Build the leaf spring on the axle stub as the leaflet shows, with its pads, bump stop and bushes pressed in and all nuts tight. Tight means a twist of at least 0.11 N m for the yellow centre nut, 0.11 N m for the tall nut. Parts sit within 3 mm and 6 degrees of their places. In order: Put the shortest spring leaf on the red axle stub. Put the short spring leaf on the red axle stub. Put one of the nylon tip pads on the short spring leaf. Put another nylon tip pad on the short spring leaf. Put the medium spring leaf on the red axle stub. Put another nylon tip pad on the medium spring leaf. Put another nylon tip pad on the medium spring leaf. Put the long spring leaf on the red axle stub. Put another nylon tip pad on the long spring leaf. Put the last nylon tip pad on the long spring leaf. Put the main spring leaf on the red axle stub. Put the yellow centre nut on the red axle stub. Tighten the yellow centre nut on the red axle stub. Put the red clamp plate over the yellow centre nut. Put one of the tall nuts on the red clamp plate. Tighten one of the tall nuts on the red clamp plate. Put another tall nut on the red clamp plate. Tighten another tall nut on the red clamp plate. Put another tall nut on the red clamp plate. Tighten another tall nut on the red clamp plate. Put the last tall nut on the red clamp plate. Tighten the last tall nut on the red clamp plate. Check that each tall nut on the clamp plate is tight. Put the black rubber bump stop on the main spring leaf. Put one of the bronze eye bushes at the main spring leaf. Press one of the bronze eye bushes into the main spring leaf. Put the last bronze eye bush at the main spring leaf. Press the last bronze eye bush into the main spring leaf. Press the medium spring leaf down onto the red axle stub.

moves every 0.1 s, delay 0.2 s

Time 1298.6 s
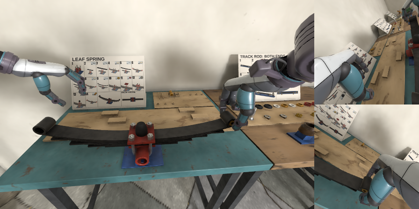C531 R553557327500600500495500600035t522519653i521596655m509554593e658537261 L412552356519597518431526432057t521481653i530403655m506404655e329521232 E496531

hold
R500500499
hold
Ri500501500
hold
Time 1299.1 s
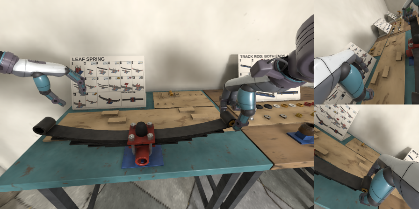C531 R554557326500600500495500600035t522519653i521596655m509554593e658537260 L412552356519597518431526432057t521481653i530403655m506404655e329521232 E496531

hold
R500500499
Ri500499500
R500501499
Ri500499500
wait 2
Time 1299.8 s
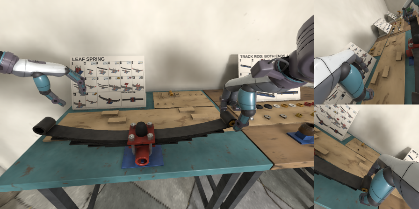C531 R554557326500600500495500600035t522519653i521597655m509554593e659537260 L412552356519597518431526432057t521481653i530403655m506404655e329521232 E496531

R500500501 L497500499
R500499503 L494500499
R499499503 L492499500
R499498503 L492499501
R500495501e499495501 L491499500
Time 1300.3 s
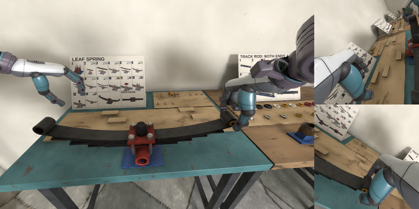C531 R554557327500600500495500600035t522519653i521596655m509554593e658537260 L411552355519597518431526432057t521481653i530403655m506404655e328522231 E496531

R500491499 L489499498
R500486499 L485499497
R500482500 L483499498
R499480503500499500500 L481500499
